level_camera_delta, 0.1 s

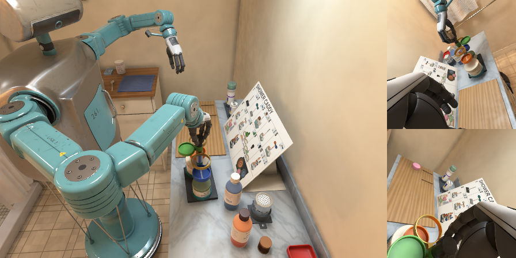R 6 526 570, -1 100 -1, 54 1 84, 25, tips 11 27 124, 22 67 125, 4 66 125. L -96 465 987, 0 100 0, -54 -1 84, 37, tips 15 -21 125, 21 -73 126, 4 -73 126. Base. Camera 787, -2 65 76, 100 3 0

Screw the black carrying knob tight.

R501500500500540500485t510532488i498481494m500488496 L500501500500500500501t500500500i500500500m500500500 B500500500
